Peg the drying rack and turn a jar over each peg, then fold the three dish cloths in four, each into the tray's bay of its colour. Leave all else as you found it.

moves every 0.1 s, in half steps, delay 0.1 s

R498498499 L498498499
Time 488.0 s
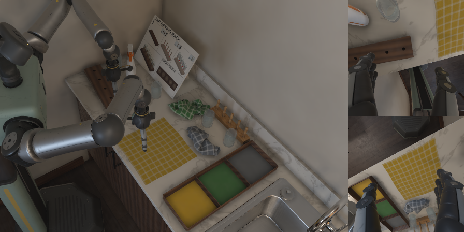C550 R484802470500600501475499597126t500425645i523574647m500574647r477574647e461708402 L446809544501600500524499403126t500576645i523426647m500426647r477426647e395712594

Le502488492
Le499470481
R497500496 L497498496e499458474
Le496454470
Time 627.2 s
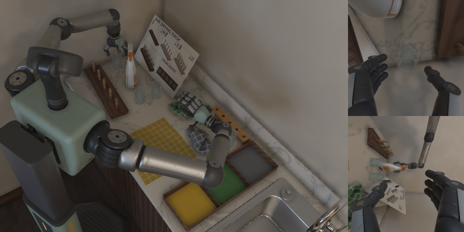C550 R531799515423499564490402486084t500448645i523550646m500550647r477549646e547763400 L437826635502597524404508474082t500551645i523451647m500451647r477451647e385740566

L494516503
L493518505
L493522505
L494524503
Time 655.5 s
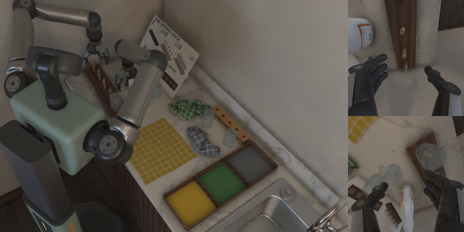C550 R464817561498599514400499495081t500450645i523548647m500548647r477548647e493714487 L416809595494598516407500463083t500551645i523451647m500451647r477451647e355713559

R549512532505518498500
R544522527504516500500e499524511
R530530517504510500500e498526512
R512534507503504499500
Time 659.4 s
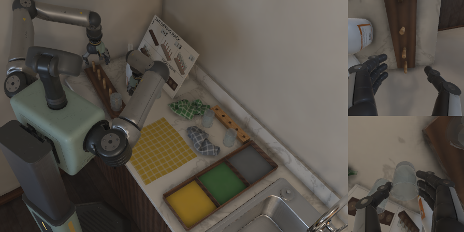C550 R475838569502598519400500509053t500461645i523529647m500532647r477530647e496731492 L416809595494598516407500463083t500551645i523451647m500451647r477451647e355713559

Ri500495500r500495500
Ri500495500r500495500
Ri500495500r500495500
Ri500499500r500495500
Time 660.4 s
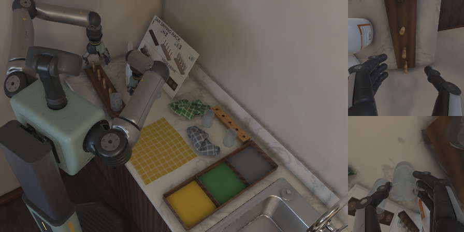C550 R475838569502598519400500509051t500462645i523523647m500530646r477521646e496731492 L416809595494598516407500463083t500551645i523451647m500451647r477451647e355713559

Ri500492498m500493499r500493498
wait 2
R500484496
R500470496
R500454496
R500440496
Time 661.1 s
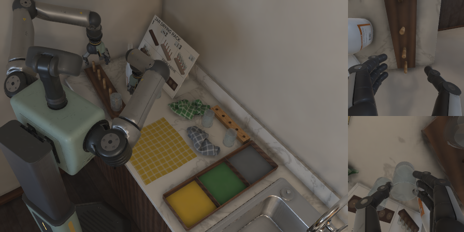C550 R475834569502598519400500509051t500462645i523523647m500530646r477521646e497728491 L416809595494598516407500463083t500551645i523451647m500451647r477451647e355713559

R503422495502500501500
R507414488503502506500
R518424476507504516500e551460455
R530444464511504525500
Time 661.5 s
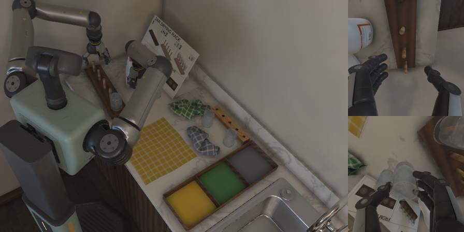C550 R476819568500598520400498509051t500462645i523523647m500530646r477521646e500720487 L416809595494598516407500463083t500551645i523451647m500451647r477451647e355713559

R534460460513504530500
R537472459515506531500
R534482460515506531500
R532482459515506531500
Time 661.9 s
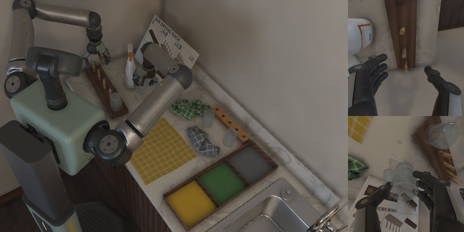C550 R482810561481594530403477512051t500462645i523523647m500530646r477521646e520718471 L416809595494598516407500463083t500551645i523451647m500451647r477451647e355713559

R531480458515504531500
R532478459515504531500 L501496494
R535482458514506533500e555540414 L511496481
R534482460514506533500e544538417 L525496464
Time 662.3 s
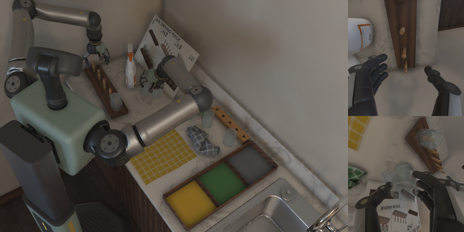C550 R490806553462583541412454512051t500462645i523523647m500530646r477521646e537726452 L416809595494598516407500463083t500551645i523451647m500451647r477451647e355713559

R534482460515504531500 L542494446
R533482461515504531500 L554492432e553486495
R531484462516506532500 L558492425e560484495
R531488462516506532500 L558492425e559488494
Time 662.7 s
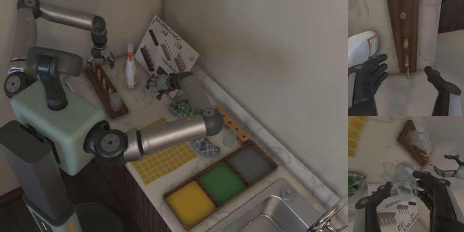C550 R497802545446567551426433510051t500462645i523523647m500530646r477521646e546735433 L425808584494598516407500463083t500551645i523451647m500451647r477451647e362711559

R529492466515504531500 L556492428e557492493
R528492470514506533500 L560492430497500496500e555494492
R527492472515506531500 L563490437495502488500e540498495
R523496472514504528500 L563488446494504485500e527502497
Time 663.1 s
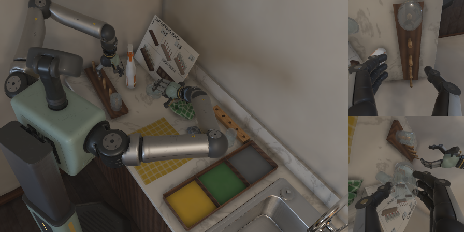C550 R504800537435546560445417504051t500462645i523523647m500530646r477521646e549745417 L439806569495599516407501463083t500551645i523451647m500451647r477451647e374708557

R513496482510502519500 L536492468497504489500e514504499
L510496490e504502500
L497498501498500499500
hold
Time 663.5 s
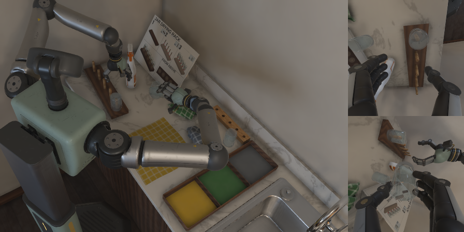C550 R508799533431533564457410499051t500462645i523523647m500530646r477521646e550751411 L449805561502599514407507465083t500551645i523451647m500451647r477451647e377708557

hold
hold
hold
R497498498 L496498500
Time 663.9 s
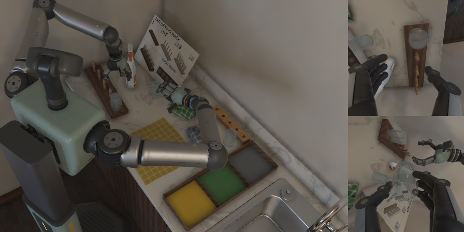C550 R508800534431533564457410500051t500462645i523523647m500530646r477521646e550751411 L448805561502599513407506465083t500551645i523451647m500451647r477451647e377708557

R494498499
hold
L496500500
hold
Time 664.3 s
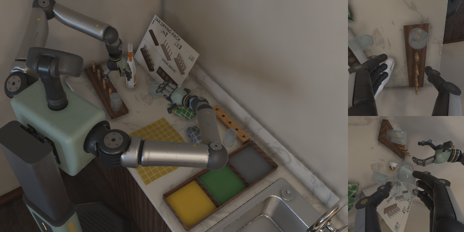C550 R508800534431533564457410500051t500462645i523523647m500530646r477521646e550751411 L448805561502599513407507465083t500551645i523451647m500451647r477451647e377708557

hold
R510496487507504513500 L531492478495504488500
R521496475512506527500 L562486459492506477500
R527496469515506531500 L573484452491506475500e512510502
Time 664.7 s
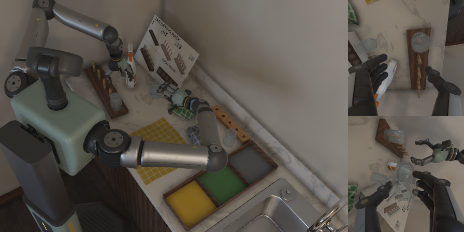C550 R510799531430523567466406497051t500462645i523523647m500530646r477521646e549754407 L455804558510599510407513467083t500551645i523451647m500451647r477451647e377709557

R527494469516506532500 L577484449491508475500e514510503
R522496473515504527500 L572486453491508472500e507518508
R518498480511504522500 L563488462488508468500e492526514
R510496487509504517500 L543492476488510468500
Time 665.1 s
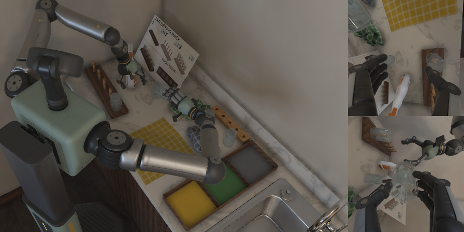C550 R516799526429504571483402489051t500462645i523523647m500530646r477521646e548760403 L471801548528596504409528470083t500551645i523451647m500451647r477451647e379711558

R505496491505502512500 L527494485488510468500
R501496494503500506500 L518496489486510467500
L515494494487510465500
L512496495487510465500
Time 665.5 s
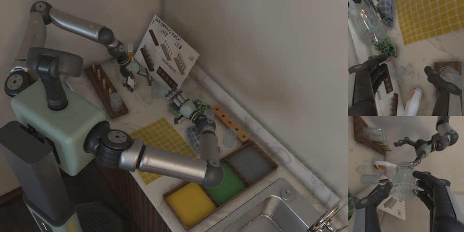C550 R517798524430497572490402486051t500462645i523523647m500530646r477521646e548764401 L478800545550586493416547474083t500551645i523451647m500451647r477451647e371719562

L512496495488508468500
L513498493488508468500
L513498493486510467500e458548509
L513498493487510465500e462550506
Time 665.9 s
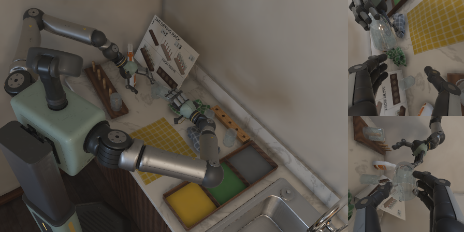C550 R517798524430496572490402486051t500462645i523523647m500530646r477521646e548764401 L482799544568571482427564474083t500551645i523451647m500451647r477451647e360730566

L515496494487510465500
L515496494488510468500
L514496496488508468500
L515498494488508468500
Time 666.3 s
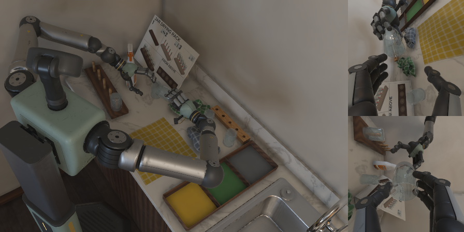C550 R517798524430496572490402486051t500462645i523523647m500530646r477521646e548764401 L486798543582550471443578473083t500551645i523451647m500451647r477451647e353741567

R497498498 L515498494487510465500
L515498494487510465500
L515498494488508468500
L512498495491508472500
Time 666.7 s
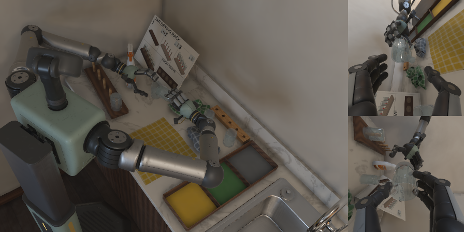C550 R517798524430497572490402486051t500462645i523523647m500530646r477521646e548764401 L490797542589526462461587469083t500551645i523451647m500451647r477451647e351753567

L509498496491506475500e517538498
L507498495492504482500
L505498496495504488500
hold
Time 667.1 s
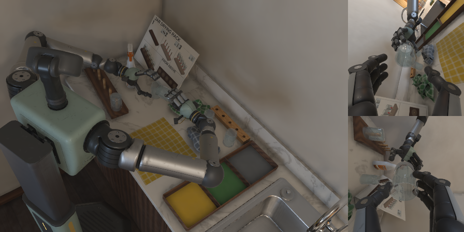C550 R517798524430496572490402486051t500462645i523523647m500530646r477521646e548764401 L492797542590510457474590466083t500551645i523451647m500451647r477451647e354761567

L498498499499500497500
hold
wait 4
R497498501
hold
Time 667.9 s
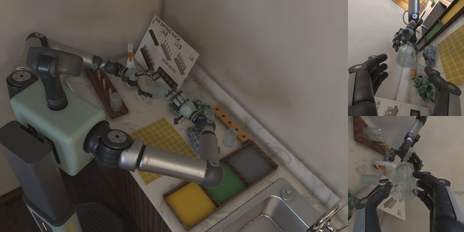C550 R517798524430496572490402486051t500462645i523523647m500530646r477521646e548764401 L492797542590507457476591465083t500551645i523451647m500451647r477451647e354763566

hold
hold
R497496498 L503498495
L510500490
L518500485
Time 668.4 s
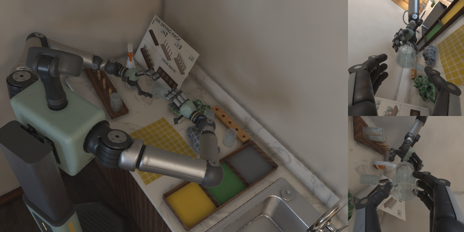C550 R517798524430496572490402486051t500462645i523523647m500530646r477521646e548764401 L493797541590507457476591465083t500551645i523451647m500451647r477451647e355763567

L521500482
L522498480
L522500480
L519500483
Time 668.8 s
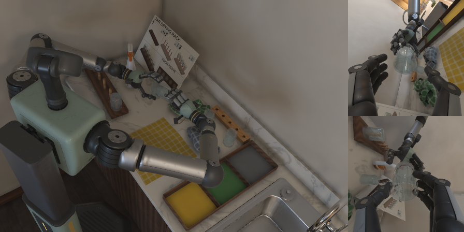C550 R517798524430496572490402486051t500462645i523523647m500530646r477521646e548764401 L498797538590507456476591465083t500551645i523451647m500451647r477451647e359764567

L514500487
L510498490
L507498492
hold
